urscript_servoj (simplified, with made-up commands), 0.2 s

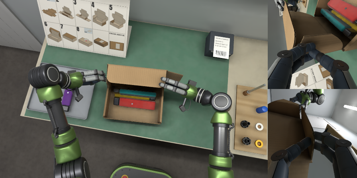R joints -5 22 72 66 -71 -97, 640 53 994, 8 96 28, -33 -24 91, 0, tips 0 -9 144, 12 8 146, -12 5 146. L joints 26 24 90 27 -112 -79, 622 295 963, 41 -81 -43, -20 38 -90, 0, tips 0 2 144, 12 -2 146, -12 -4 145. Torso joints 604. Base. Camera 391 128 1760, 25 4 -97, 19 -98 1
right: servoj([-0.0819, 0.3788, 1.2587, 1.1445, -1.2436, -1.6855])
right: rq_move(255)
right: set_thumb([0.000, -0.009, 0.144])
right: set_index([0.012, 0.008, 0.146])
right: set_middle([-0.012, 0.005, 0.146])
left: servoj([0.4575, 0.4179, 1.5731, 0.4681, -1.9479, -1.3715])
left: rq_move(255)
left: set_thumb([0.000, 0.002, 0.144])
left: set_index([0.012, -0.002, 0.146])
left: set_middle([-0.012, -0.004, 0.145])
set_torso([0.604])
set_base([0.000, 0.000, 0.0000])

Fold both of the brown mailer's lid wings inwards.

right: servoj([-0.0833, 0.3797, 1.2549, 1.1444, -1.2416, -1.6828])
right: set_thumb([0.000, -0.003, 0.142])
right: set_index([0.012, -0.006, 0.139])
right: set_middle([-0.012, -0.001, 0.143])
left: servoj([0.4528, 0.4168, 1.5747, 0.4688, -1.9465, -1.3674])
left: set_thumb([0.000, -0.010, 0.137])
left: set_index([0.012, 0.009, 0.140])
left: set_middle([-0.012, 0.004, 0.141])
set_base([0.000, 0.000, -0.0001])
